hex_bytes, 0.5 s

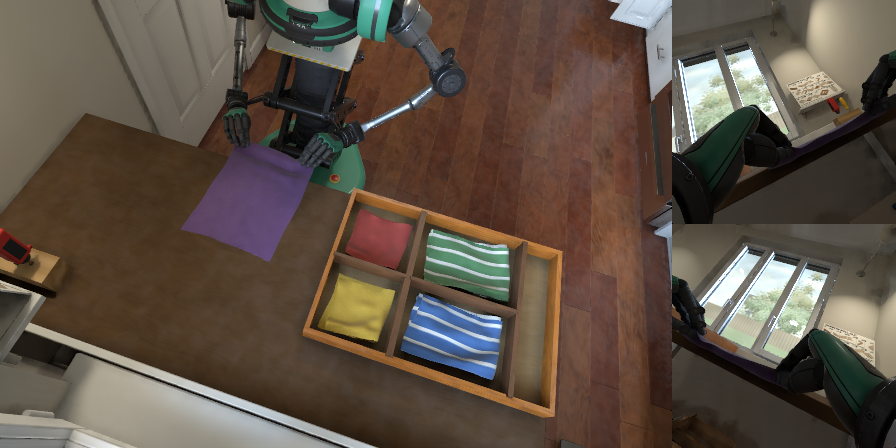R -205 1014 820, 23 37 -90, 0 -92 -38, 0, tips 14 38 125, 17 49 125, 5 50 127, -13 47 121, -28 49 109. L -31 1014 765, -70 36 -62, 21 93 31, 0, tips 13 -40 125, 17 -51 126, 3 -48 126, -13 -47 122, -28 -49 109. Base. Camera 1764, 6 88 47, 100 -7 0

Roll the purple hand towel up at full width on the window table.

7EB86A8049628378B6FFF8008008008008008008008008008008008008008008007E779B8076AF836734FFF800800800800800800800800800800800800800800800800800800
